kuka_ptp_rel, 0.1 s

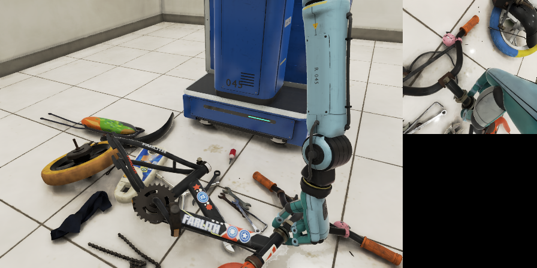R joints -35 81 43 32 -28 18 -23, 798 319 78, 10 -63 -77, 19 77 -61, 19, tips 17 31 147, 17 81 149, 8 54 75, -12 51 67, -26 50 60. Camera 1316 385 695, -73 -42 -54, -49 87 -3

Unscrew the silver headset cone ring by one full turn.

PTP_REL {A1 0.54, A2 -1.32, A3 1.82, A4 0.42, A5 -0.50, A6 -3.21, A7 0.42}
GRIP(3.5)
